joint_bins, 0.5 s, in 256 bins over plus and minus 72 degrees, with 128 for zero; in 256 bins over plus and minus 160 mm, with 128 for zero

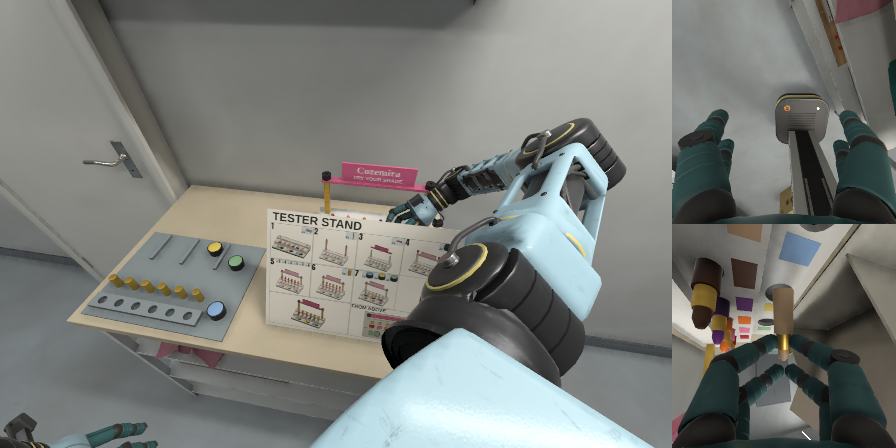R joints 32 100 -86 69 1 68 -35, 314 -558 126, 47 61 -64, -75 65 6, 10, tips 19 -13 131, 19 12 130, -19 9 129, -19 -8 129. L joints 49 47 -67 119 -118 96 -24, 383 149 119, 0 0 -100, 0 -100 0, 112, tips 19 66 131, 19 -66 131, -19 -66 131, -19 66 131. Torso joints 812. Base. Head -50 45. Camera 104 -65 665, 45 -55 -70, -77 -64 0

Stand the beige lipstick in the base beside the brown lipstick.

122 120 105 114 184 150 106 0 128 128 128 128 128 128 128 128 128 128 128 128 128 128 128 128 128 128 128 255 128 128 128 128 128 128 128 128 128 128 128 128 128 128 128 128 128 128
